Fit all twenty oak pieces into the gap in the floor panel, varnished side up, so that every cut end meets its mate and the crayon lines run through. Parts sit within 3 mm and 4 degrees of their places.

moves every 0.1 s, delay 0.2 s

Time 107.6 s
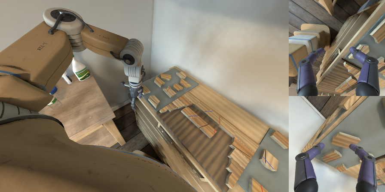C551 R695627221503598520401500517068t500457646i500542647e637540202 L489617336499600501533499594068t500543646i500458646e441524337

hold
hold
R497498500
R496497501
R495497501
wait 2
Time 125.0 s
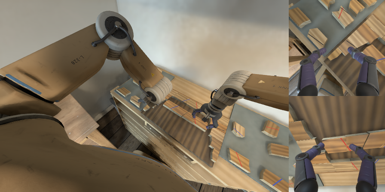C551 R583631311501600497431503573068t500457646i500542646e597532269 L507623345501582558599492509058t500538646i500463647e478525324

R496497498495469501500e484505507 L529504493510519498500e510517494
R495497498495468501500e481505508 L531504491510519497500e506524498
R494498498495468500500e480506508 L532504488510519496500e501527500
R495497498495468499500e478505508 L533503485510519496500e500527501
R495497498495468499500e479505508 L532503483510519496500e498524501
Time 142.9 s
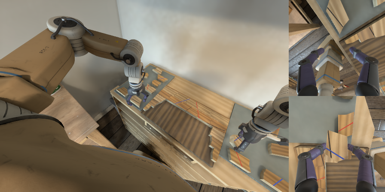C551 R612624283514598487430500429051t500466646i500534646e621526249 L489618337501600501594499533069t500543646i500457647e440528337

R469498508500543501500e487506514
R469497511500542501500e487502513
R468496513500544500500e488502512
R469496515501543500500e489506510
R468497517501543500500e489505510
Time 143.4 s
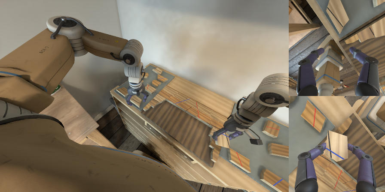C551 R596623287500598481400500501051t500466646i500534646e614527257 L489618337501600501594499533069t500543646i500457647e440528337

R468498517500541501500e488507510
R468498518499541501500e490512510
R468498518499538502500e491514509
R469499517499534503500e491513508
R469500517498532505500e490512508
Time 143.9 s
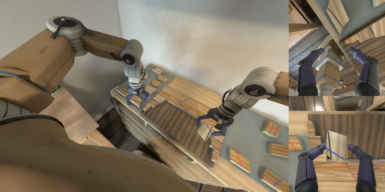C551 R578622297486598486430500572051t500466646i500534646e608530262 L489618337501600501594499533069t500543646i500457647e440528336

R470500516498530506500
R471501516499528506500
R473501516499527506500
R474501517500525508500
R476501520501523509500
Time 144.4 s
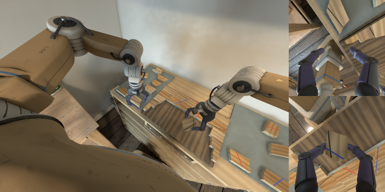C551 R561623307471596494480500598051t500466646i500534646e604537265 L489618337501600501594499533069t500543646i500457647e440528336

R479502521501521509500
R480503522502519510500
R486502517502514508500
R493500508
R499499501501502501500
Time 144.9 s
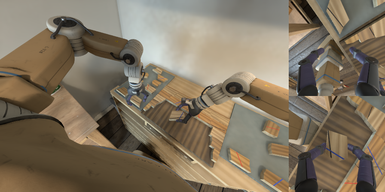C551 R549624318457590508517500598051t500466646i500534646e602546265 L489618337501600501594499533069t500543646i500457647e440528336

R500499498501500501500
hold
R500498498
hold
hold
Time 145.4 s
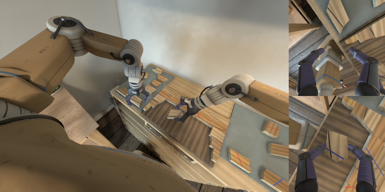C551 R547625320454588511523500597051t500466646i500534646e602549265 L489618337501600501594499533069t500543646i500457647e440528336

R501498498
hold
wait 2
R492500509502507504500
R484502519503515508500
R481503523504518510500
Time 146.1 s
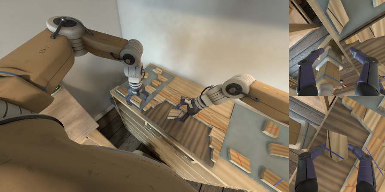C551 R547625321454588512524499597051t500466646i500534646e602548265 L489618337501600501594499533069t500543646i500457647e440529336

R480503523505518510500
R481504523506517510500
R483504521506516509500
R487504516505513507500
R491504511504510505500
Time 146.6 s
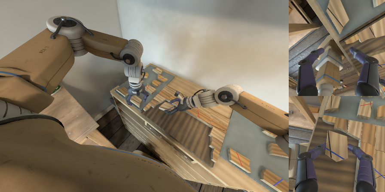C551 R538627333447578532551499586051t500466646i500534646e599559263 L489618337501600501594499533069t500543646i500457647e440528336

R494504506503506503500
R497503502
R499501499501501500500
R500500498
hold
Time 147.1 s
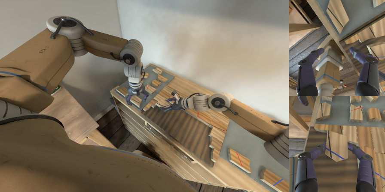C551 R533630339447572544563499577051t500466646i500534646e597566262 L489618337501600501594499533069t500543646i500457647e440529336

R500499498
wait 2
R500501499
R500505500
R501510500
R501514501
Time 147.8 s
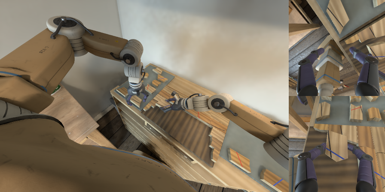C551 R533630340447572545564499577051t500466646i500534646e597566262 L489618337501600501594499533069t500543646i500457647e440529336

R501514501
R501513499
R501511498
R500508498
R500504498
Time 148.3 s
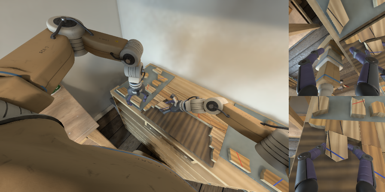C551 R533638340447572545563499577051t500466646i500534646e593569262 L489618337501600501594499533069t500543646i500457647e441529336

hold
R501500498
hold
hold
Rt500509498i500486497 L496499503500499500500
R500499499t500499500i500499500 L491499509501497500500e496494499
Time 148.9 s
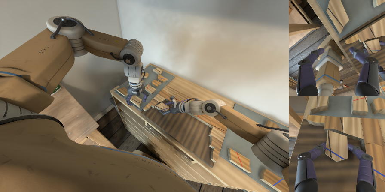C551 R533641341447572545564499577051t500466646i500533646e592571262 L489618337501600501594499533069t500543646i500457647e441529337

R500496499t500498500i500502500 L483499517502495501500e490488499
R500491498t500497500i500504500 L475500524502493501500e483490499
R501485497500498500500t500494500i500508500 L466501530503490501500e478495498
R504481495499494499500t500493500e506484506 L458502533504489502500
R508481492498489497500t500496500i500505500 L454503533504489502500
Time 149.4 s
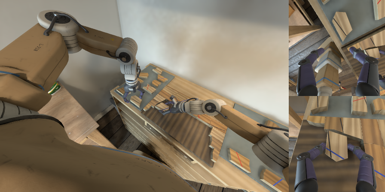C551 R533640341447572545564499577056t500463646i500536646e592570262 L482619344500600503592499539069t500543646i500457647e435525336

R512482489497484496500 L452503532504488502500
R515488485496480495500 L451503528504488502500
R517490481497477494500 L450501526504488503500
R516492478497475494500 L450502524503488503500
R516493477497475493500 L450503521503488503500
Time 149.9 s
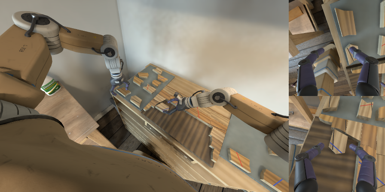C551 R538632336443577529544499590068t500457646i500542646e595559266 L457621362496600508581499558069t500543646i500457647e419526333

R516492476498475492500 L454502516503489503500
R516493474499475492500 L463500511503490503500
R518493474500475493500 L473499507503493503500
R518493475500475493500 L484499503502496502500
R517493477501475492500 L493498500
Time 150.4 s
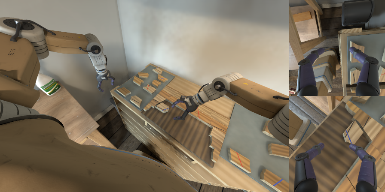C551 R548629324447585501499499600068t500457646i500542646e589548271 L432623373489599511567499574069t500543646i500457647e409529330

R516493480501474492500e486480506 L498498499
R516493483502474493500e486482505
R517493484503475493500
R517493486504475493500
R518493486504475494500
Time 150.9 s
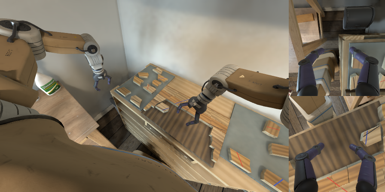C551 R558625314463591482454499589068t500457646i500542646e585537273 L427622374487598512564499577069t500543646i500457647e407529329

R518493486504475495500
R518493486505475495500
R517493485506475495500e509488496
R516493483506476496500e514492494
R517494482506476497500
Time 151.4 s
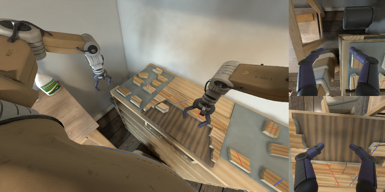C551 R568623308483596477418499557068t500457646i500542646e586527273 L427623374487598512564499577069t500543646i500457647e407529329

R518494481507475497500
R517494479507475498500
R516493479506476499500e523490485
R517493480507475500500
R517494482507476500500
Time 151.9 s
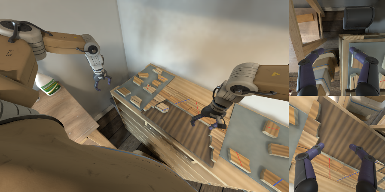C551 R578620299498599486401500515068t500457646i500542646e598520267 L427623374487598512564499577069t500543646i500457647e407529329

R516494484506479500500e520494483
R514495485504482501500e521500483
R510497489503487501500e516502487
R507498493502492501500
hold
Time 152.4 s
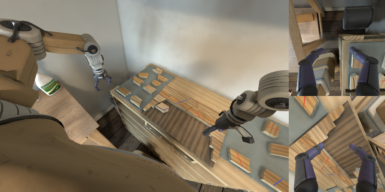C551 R585617292501600497403501476068t500457646i500542646e611516256 L427623375487598512564499577069t500543646i500457647e407529329

hold
R500499498500500500500
hold
hold
hold
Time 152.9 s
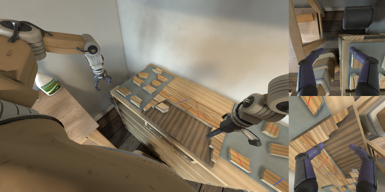C551 R587617290500600500406500466068t500457646i500542646e614516254 L427623375487598512564499577069t500543646i500457647e407529329

L501498498
R501499499 L502497498
L502497498
hold
R501499498
hold
B500500498
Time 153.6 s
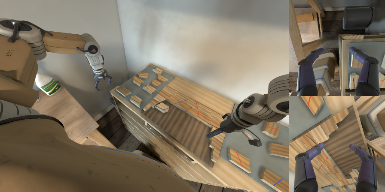C551 R588617290500600500406500466068t500457646i500542646e614516254 L427622375487598512564499577069t500543646i500457647e407529329

B500502493
B499504485
B498505477
B498507468
B498509460
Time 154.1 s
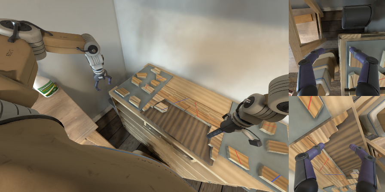C551 R588617290500600500406500466068t500457646i500542646e614516255 L427622375487598512564499577069t500543646i500457647e406529328

B497511452
B496513445
B496514439
B496515434
B496517428
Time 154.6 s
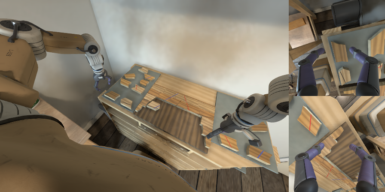C551 R588617290500600500406500466068t500457646i500542646e614516256 L427622374487598512564499577069t500543646i500457647e405529327

B496518425
B496518422
B495519419
B495519418
R500499498 B496519419
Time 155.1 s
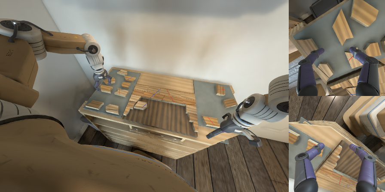C551 R588617290500600500406500466068t500457646i500542646e614516257 L427623375487598512564499577069t500543646i500457647e405529326

B496519420
B495518422
B495518422
B496517427
B496516431
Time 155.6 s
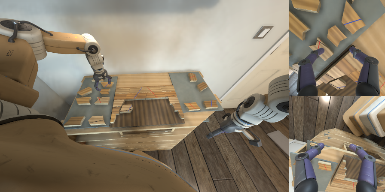C551 R588617290500600500406500466068t500457646i500542646e614516257 L427623374487598512564499577069t500543646i500457647e405529327

B496515437
B497513444
B497512449
B497510456
B498508466
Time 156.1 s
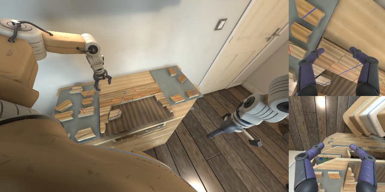C551 R588617290500600500406500466068t500457646i500542646e614516256 L428622375487598512564499577069t500543646i500457647e406529327

B498506473
B499504482
B500502491
hold
hold
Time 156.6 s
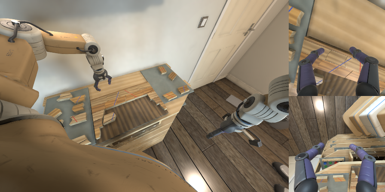C551 R588617290500600500406500466068t500457646i500542646e614516254 L428622375487598512564499577069t500543646i500457647e407529329

hold
L495497499500498501500
L487497501501496502500
L475499503502494502500
L464501505502491502500
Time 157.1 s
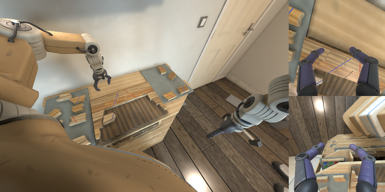C551 R588617290500600500406500466068t500457646i500542646e614516254 L426622375486598512563500578069t500543646i500457647e407529329

L453502506502488503500
L445503505503487504500
L443503500503486505500
L443503496502486505500
L444503494502486505500
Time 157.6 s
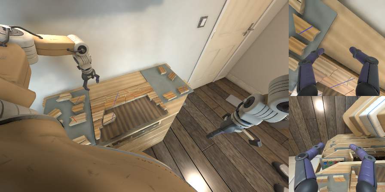C551 R588617290500600500406500466068t500457646i500542646e614516254 L405624378479597512548499588069t500543646i500457647e400531326

L442502492502486505500e491514494
L443502489502485506500
L443502486502485506500
L446502485501486506500
L450502484501487505500
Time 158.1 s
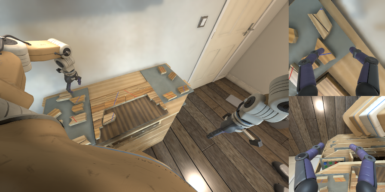C551 R588617290500600500406500466068t500457646i500542646e614516253 L373626375468595507523500597069t500543646i500457647e394536322

L462502487501489504500
L473502489501492504500
L486503493500495503500
L494503495
L500502497
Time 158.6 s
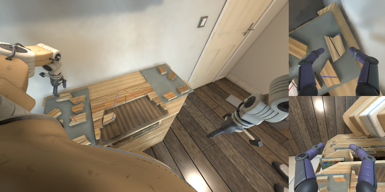C551 R588617290500600500406500466068t500457646i500542646e615516253 L349628367460592500499500600069t500543646i500457647e394541322

L501500497
hold
hold
L501504497
L501510497
L501515497
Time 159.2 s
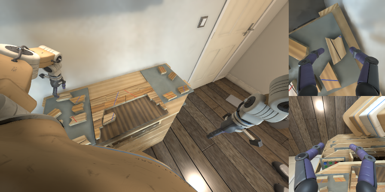C551 R588617290500600500406500466068t500457646i500542646e615516253 L348630367459591499499500600069t500543646i500457647e396543322

L501517497
L501516497
L501515497e515522503
L501511497e515521503
L501507497
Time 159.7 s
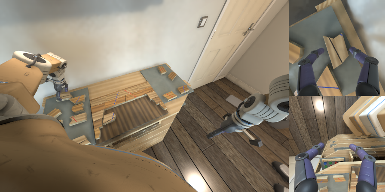C551 R588617290500600500406500466068t500457646i500542646e615516253 L348639367459591499498500600069t500543646i500457647e400550324

hold
hold
hold
Lt500494500i500506500
Lt500488500i500512500
Lt500488500
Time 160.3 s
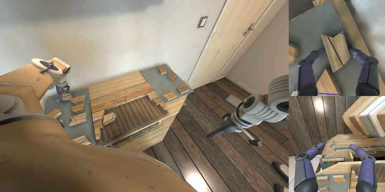C551 R588617290500600500406500466068t500457646i500542646e614516254 L347643367459591499499500600068t500543646i500458647e404557324

Lt500495500i500512500
Lt500497499i500506499
Lt500490498i500516497
Lt500483496i500526494
Lt500482495i500528493
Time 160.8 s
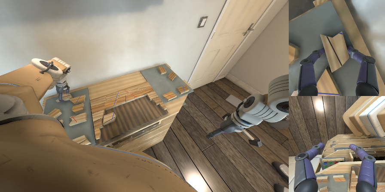C551 R588617290500600500406500466068t500457646i500542646e614516254 L347643367459591499498500600056t500535646i500463647e403557325

Lt500481495i500529492
L501498498
hold
L501494498
L501490497
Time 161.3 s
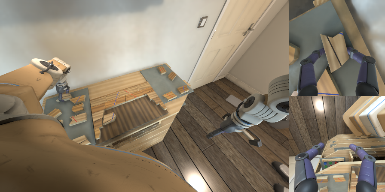C551 R588617290500600500406500466068t500457646i500542646e614516254 L347643367459591499499500600053t500533646i500464646e404557325

L505485496
L512482495
L523481493500502500500
L535482490500503500500
L546487490500505500500
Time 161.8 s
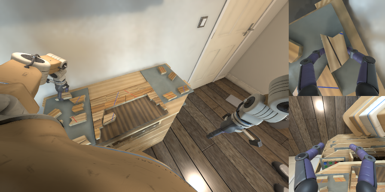C551 R588617290500600500406500466068t500457646i500542646e615516253 L350638366459591500499500600053t500533646i500464646e397549322

L553493489500506500500
L556496489499505499500
L557496489499505499500
L558497488499505499500
L559497486499505499500e521494518
